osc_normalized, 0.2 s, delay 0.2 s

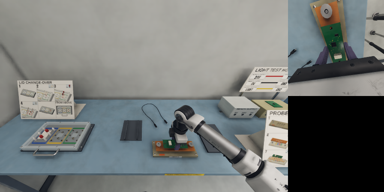R 579 -166 70, 0 0 -100, -100 -2 0, 49. Base. Camera 258 2 610, 82 2 -57, 2 -100 0

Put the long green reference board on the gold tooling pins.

[0.001, 0.002, -0.006, 0.000, 0.000, 0.000, 0.21, 0.000, 0.000, 0.000]
